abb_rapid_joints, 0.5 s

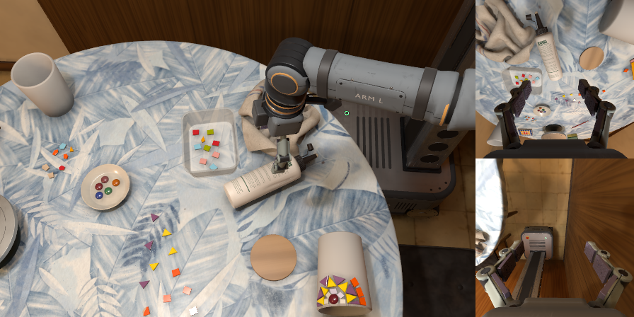R joints 24 0 87 0 -111 0, 532 -215 1016, 0 0 -100, 0 -100 0, 106. L joints -19 60 110 50 -76 36, 393 419 977, 13 6 -99, -30 95 2, 87. Torso joints 893. Camera 367 814 1742, 10 -43 -90, -99 -10 -6
T_ROB_R: MoveAbsJ [24.0,0.0,87.3,-0.1,-111.3,0.0], vmax, fine, tool0;
T_ROB_R: g_MoveTo 106.0;
T_ROB_L: MoveAbsJ [-18.5,60.2,109.9,50.5,-76.1,35.8], vmax, fine, tool0;
T_ROB_L: g_MoveTo 86.7;
Set_torso [893.0];

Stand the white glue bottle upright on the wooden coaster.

T_ROB_R: MoveAbsJ [24.0,-0.1,87.2,-0.2,-111.2,0.0], vmax, fine, tool0;
T_ROB_L: MoveAbsJ [-20.5,39.8,105.8,27.2,-71.0,42.8], vmax, fine, tool0;
T_ROB_L: g_MoveTo 82.6;
